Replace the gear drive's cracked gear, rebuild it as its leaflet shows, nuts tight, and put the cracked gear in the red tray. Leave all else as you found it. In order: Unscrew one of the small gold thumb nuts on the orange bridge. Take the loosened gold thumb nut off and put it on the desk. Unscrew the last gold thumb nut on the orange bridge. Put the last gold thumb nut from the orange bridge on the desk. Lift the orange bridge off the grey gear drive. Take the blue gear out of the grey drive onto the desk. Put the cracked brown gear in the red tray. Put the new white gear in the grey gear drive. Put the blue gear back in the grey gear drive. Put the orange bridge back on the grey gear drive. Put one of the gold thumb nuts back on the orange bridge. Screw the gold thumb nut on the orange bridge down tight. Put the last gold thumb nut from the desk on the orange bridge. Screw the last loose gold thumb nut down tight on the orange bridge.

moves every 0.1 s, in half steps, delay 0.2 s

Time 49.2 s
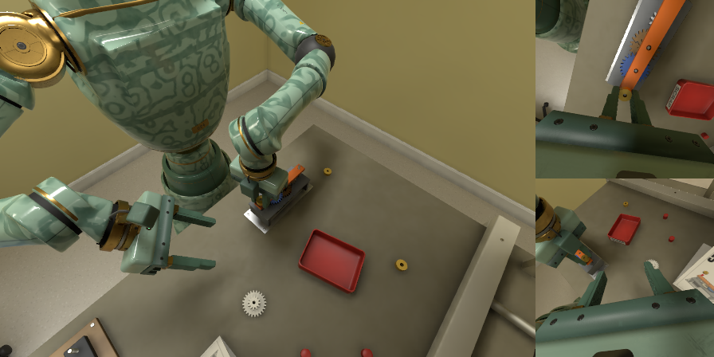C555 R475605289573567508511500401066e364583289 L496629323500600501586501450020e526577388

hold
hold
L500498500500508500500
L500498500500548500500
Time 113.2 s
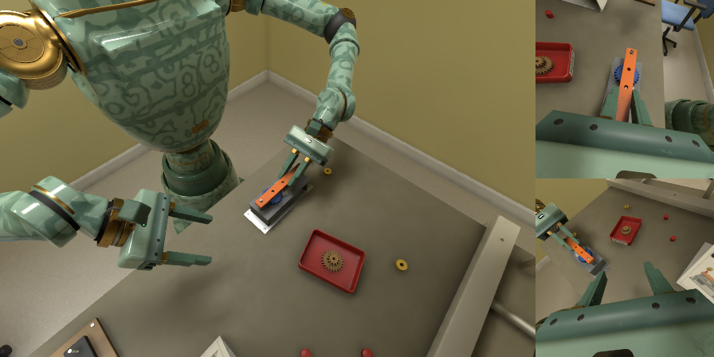C555 R473606291576564508510500400066e359575289 L511631339448564444427500568021e550583440

hold
hold
L501500501500500500517
hold
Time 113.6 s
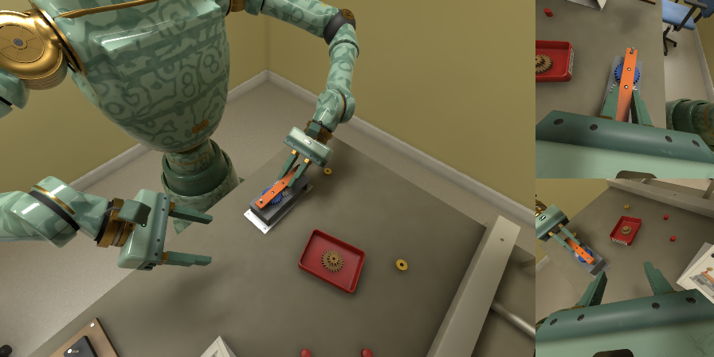C555 R473606291576564508510500400066e359575289 L511631339448564444427500568021e550583440

hold
hold
L499490501
L503452506503496497500e513462507
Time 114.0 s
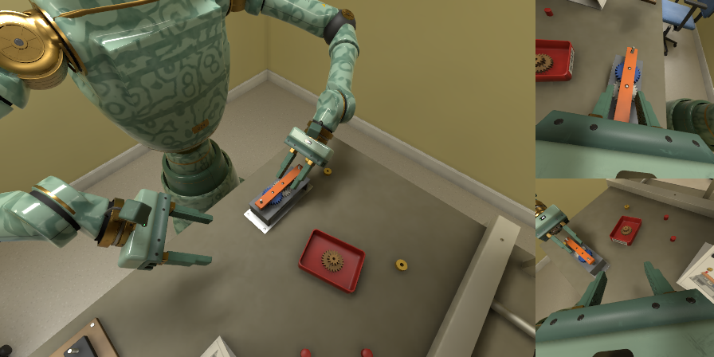C555 R473606291576564508510500400066e359575289 L512632339448564444427500568038e550583440

L511418515508490494500
L527432536519478485500
L541468556532468477500
L550492567537460474500
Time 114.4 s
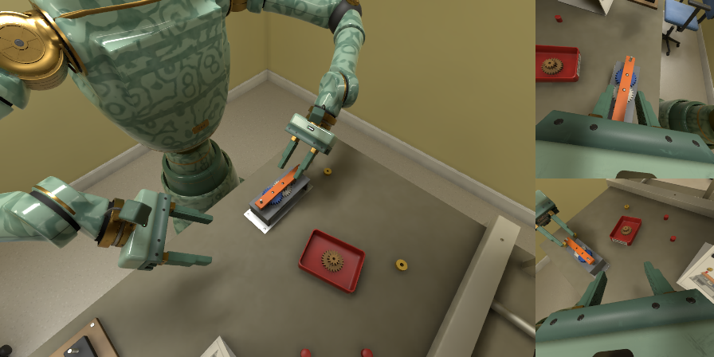C555 R473606291576564508510500400066e359575289 L514619342456571445422500562038e554572443

L553502570541458476500
L553510576544456478500
L551518577549454482503
L546540572552452485500
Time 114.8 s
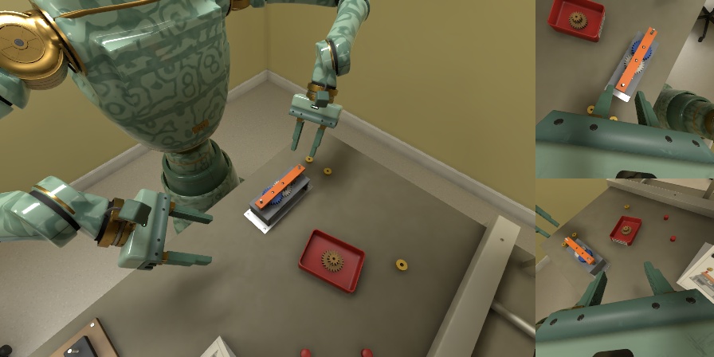C555 R473606291576564508510500400066e359575289 L525619357484590460407499536038e555560448

L537564561550452489495
L523590540546456494500
L509602522537464498500
L502570510521480498500
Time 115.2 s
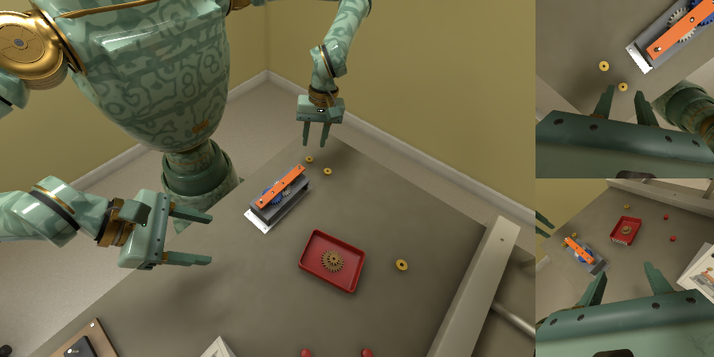C555 R473606291576564508510500400066e359575289 L532632369499600491400499502036e555559441

L497526506
hold
L499500501500500500500
L500500500
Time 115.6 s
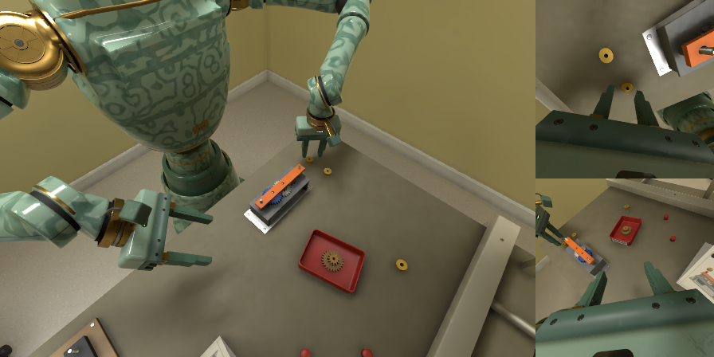C555 R473606291576564508510500400066e359575289 L533641371500600500400500494036e554563436

hold
hold
L496516499
L491534498
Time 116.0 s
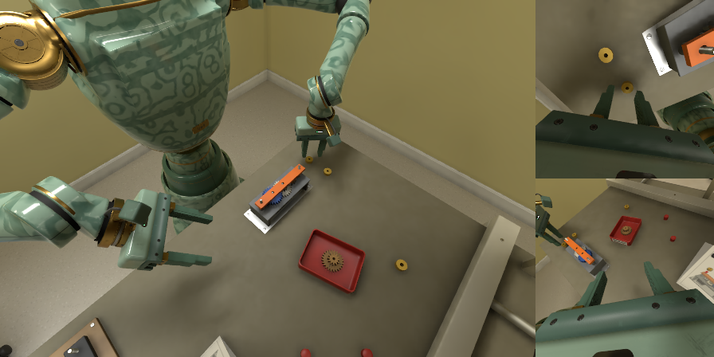C555 R473606291576564508510500400066e359575289 L533641371500600500400500493036e554563436

L493536499
L497526500
L499514501
L499504501
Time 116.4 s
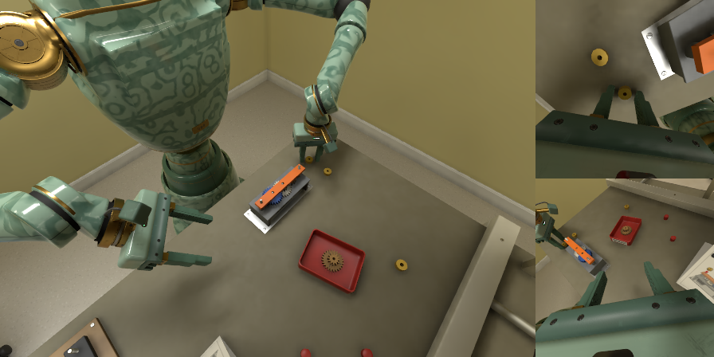C555 R473606291576564508510500400066e359575289 L532648370500600500400500493036e554567434

hold
L499498501500500500481
hold
hold
hold
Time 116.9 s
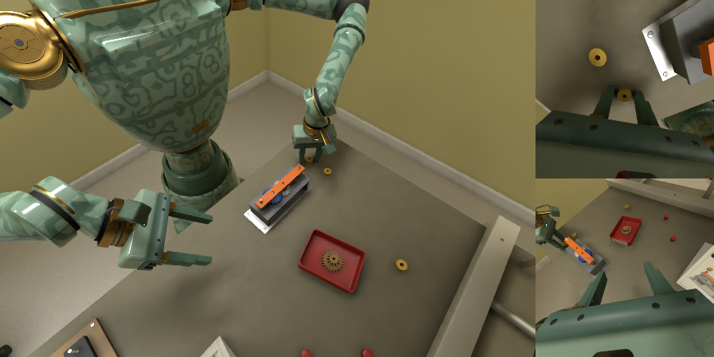C555 R473606291576564508510500400066e359575289 L531648371500600500400500493024e553567434

hold
L500500500500500500495
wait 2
L500452500500452500500e503478508
L500406500499404501500e505464515
L496386496500384500500
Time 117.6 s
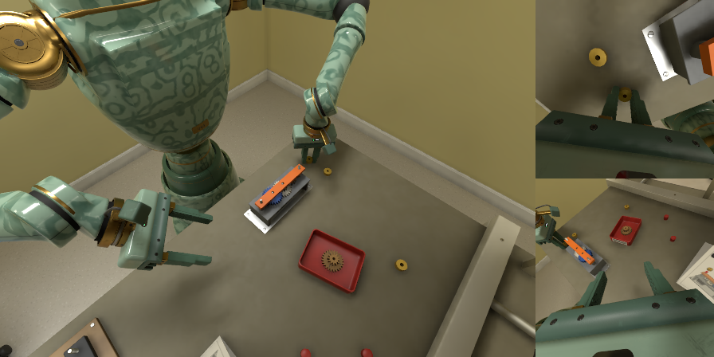C555 R473606291576564508510500400066e359575289 L532645370500600500402500481021e554566435

L490396491500382500500
L477414468500382500500
L462436446500384500500
L446464423500392500500
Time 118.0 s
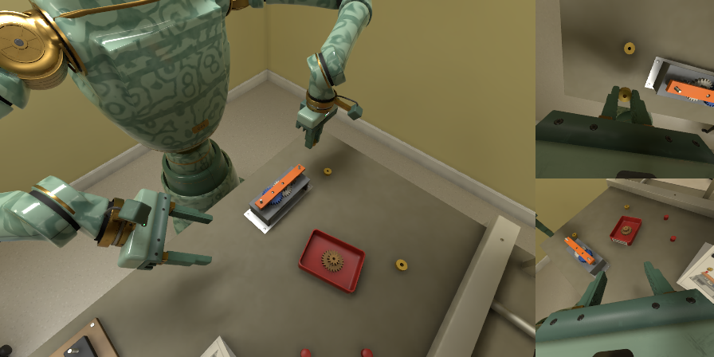C555 R473606291576564508510500400066e359575289 L529623367500600499450499413021e554560435

L434488407499402499500
L428500401499408499500
L426502400497408500500
L426502400497408500500
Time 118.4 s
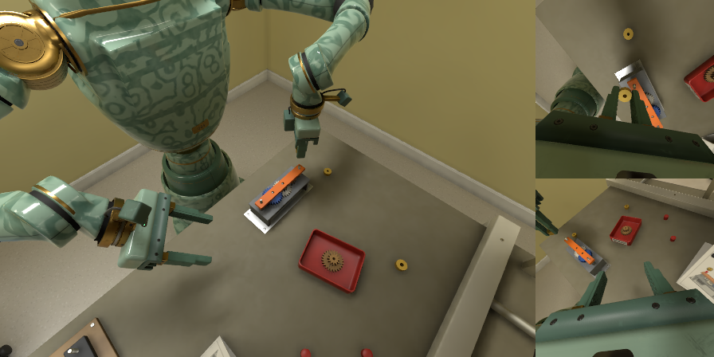C555 R473606291576564508510500400066e359575289 L516619349500600501522501403021e548563413

L428502401497410500500
L429502400496410499500
L434502407496416499500
L456500441496446499500
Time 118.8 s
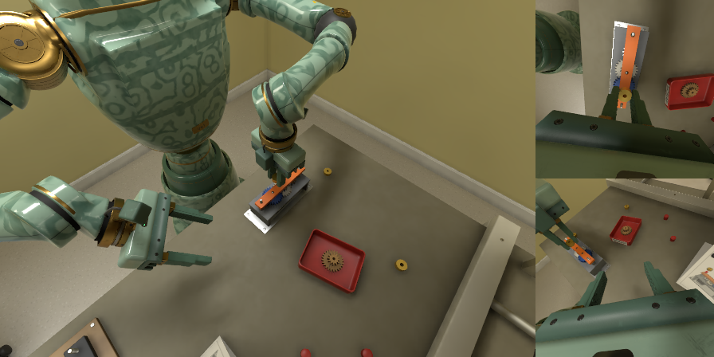C555 R473606291576564508510500400066e359575289 L501620328500600501578501438021e533568392

L484500479
hold
hold
hold
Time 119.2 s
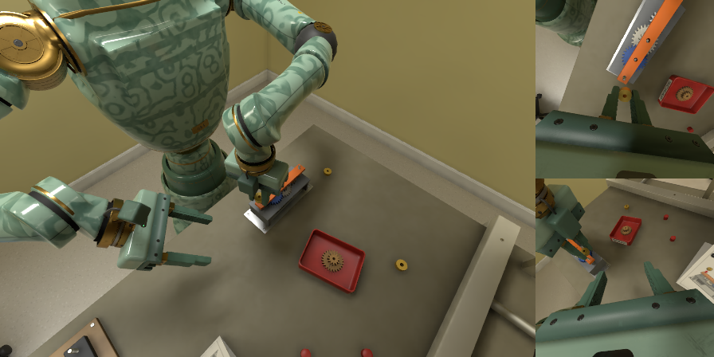C555 R473606291576564508510500400066e359575289 L495620320500600500591500458021e526569386

hold
hold
hold
hold
L500516511500490500500
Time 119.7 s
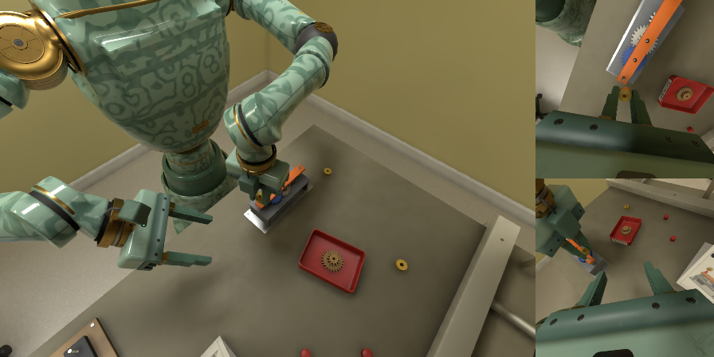C555 R473606291576564508510500400066e359575289 L496620320500600500591500458021e526569386

L502530521500482500500
L502530518499486501500
L499524510
L497520503500498500500
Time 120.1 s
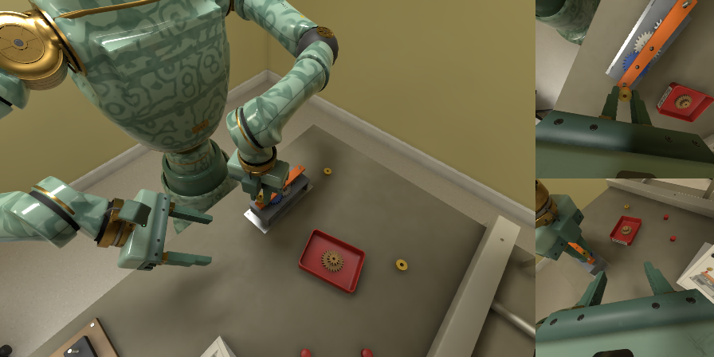C555 R473606291576564508510500400066e359575289 L496625323500600500594500466021e527573388

L499518501
hold
L500504500
hold
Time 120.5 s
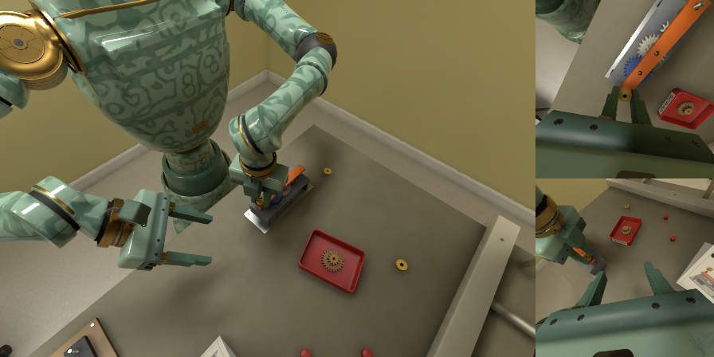C555 R473606291576564508510500400066e359575289 L496628323500600500594500467021e527575388

hold
L500504500500548500500
L501504501501594499500
L501504501501614499500
L501504501501616499500
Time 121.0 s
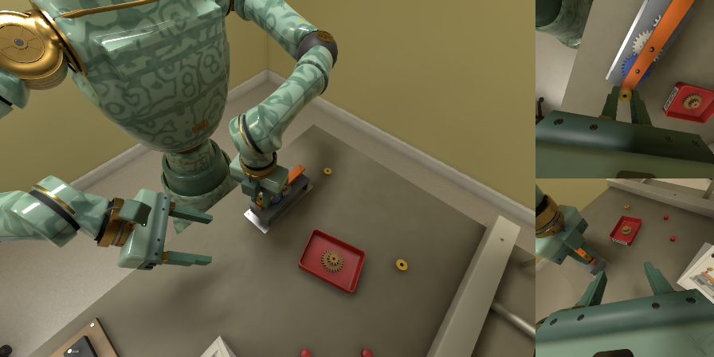C555 R473606291576564508510500400066e359575289 L496628323499600500578500438021e528573388

L503504503503616497500
L503504503503616497500
L503504503503616497500
L503504503501616499500
